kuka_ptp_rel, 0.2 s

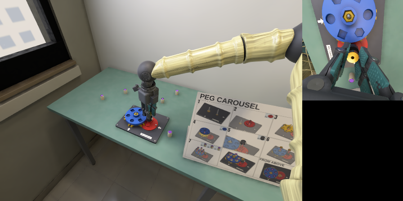R joints 115 30 64 114 106 70 -142, 643 -22 97, -1 -1 -100, 61 -79 0, 22. Torso joints 574. Base. Head -3 41. Camera 135 -5 612, 76 -4 -65, -5 -100 0

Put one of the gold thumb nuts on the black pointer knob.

GRIP(13.6)
